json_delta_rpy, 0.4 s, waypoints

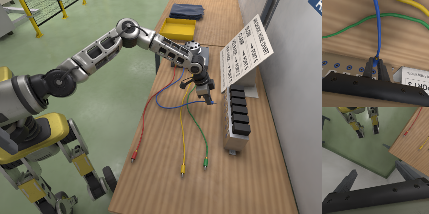R 335 65 392, 0 0 -100, 0 100 0, 110. L 238 762 63, 30 29 -91, -70 71 0, 14. Base. Camera 605 272 665, -57 34 -75, 53 85 -1

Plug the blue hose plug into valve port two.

{"right": {"position": {"x": 0.2, "y": -0.1, "z": -0.1}}, "left": {"position": {"x": 12.3, "y": 22.9, "z": -2.8}, "rotation": {"roll": 0.0, "pitch": 0.0, "yaw": 2.0}, "grip": 0.00}, "base": {"forward": -0.2, "left": -0.1, "turn_left": 0.0}}
